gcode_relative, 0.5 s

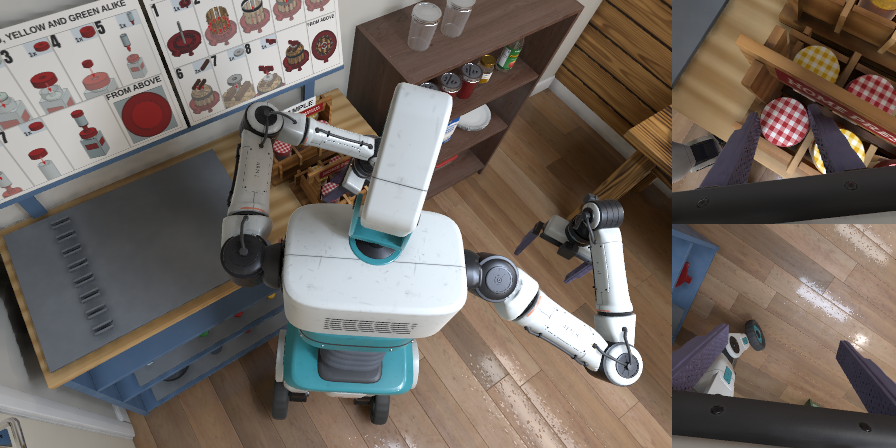R 190 -484 1007, 0 0 -100, -50 -86 0, 128. L 419 72 930, 13 42 -90, 96 -29 0, 57. Base. Camera -311 116 2054, 48 -5 -88, 4 -100 8

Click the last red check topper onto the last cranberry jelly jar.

T2 G91 G1 X-0.5 Y0.4 Z-4.2 A0.0 B0.0 C0.0 S70.7
